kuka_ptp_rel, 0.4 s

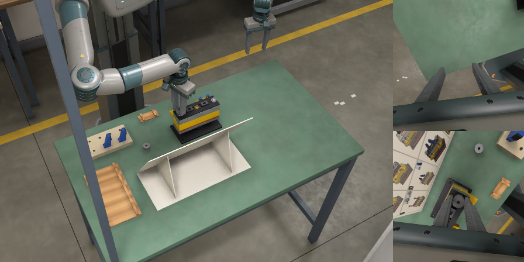R joints 72 30 -89 110 -108 87 163, 531 -100 156, 0 0 -100, -99 -12 0, 29. L joints 93 65 -113 119 81 -72 -149, 490 374 187, 0 0 -100, -41 -91 0, 68. Torso joints 896. Base. Camera 1497 -880 1506, -48 43 -77, 65 76 2

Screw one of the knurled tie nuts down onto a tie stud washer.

R: PTP_REL {A1 -0.08, A2 0.11, A3 0.11, A4 0.09, A5 -0.21, A6 -0.21, A7 0.36}
R: GRIP(44.0)
L: PTP_REL {A1 -0.02, A2 0.03, A3 0.00, A4 -0.08, A5 0.03, A6 0.04, A7 -0.11}
